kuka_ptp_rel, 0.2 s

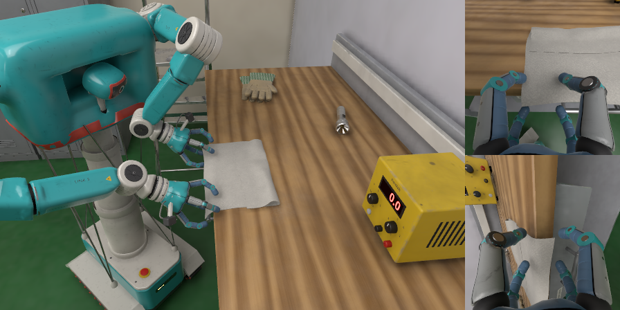R joints 63 37 -82 101 15 -35 -69, 524 -2 815, 58 60 -54, -78 22 -59, 69, tips 0 -41 123, 41 0 123, 0 41 123, -41 0 123. L joints 105 5 -124 119 -108 96 140, 348 172 815, 58 60 -55, 78 -22 59, 69, tips 0 41 123, 41 0 123, 0 -41 123, -41 0 123. Torso joints 401. Camera 935 -406 1413, -51 62 -60, 77 64 0

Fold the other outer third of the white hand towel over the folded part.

R: PTP_REL {A1 0.63, A2 -0.92, A3 -0.17, A4 -1.41, A5 0.63, A6 0.39, A7 -0.19}
R: GRIP(68.7)
L: PTP_REL {A1 0.02, A2 0.75, A3 -0.73, A4 0.16, A5 -0.76, A6 -0.61, A7 -0.30}
L: GRIP(68.8)
